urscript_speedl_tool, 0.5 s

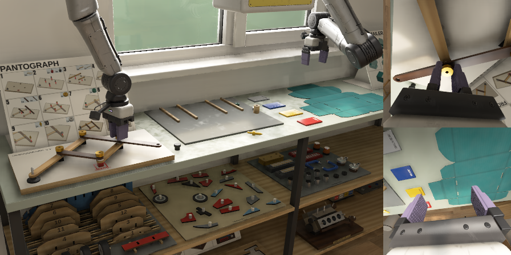R 548 411 1808, 0 100 0, 87 0 50, 94. L -221 529 1224, 0 100 0, -74 0 67, 23. Base. Camera 600, 1 38 93, 100 -2 0

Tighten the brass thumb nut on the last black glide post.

speedl(in_tool([0.000, 0.000, 0.000, 0.00, 0.00, 0.00]), a=5) # right
rq_move(0) # right
speedl(in_tool([-0.002, 0.001, 0.002, 0.01, 0.01, 1.96]), a=5) # left
rq_move(254) # left
set_base([0.000, 0.000, 0.000])
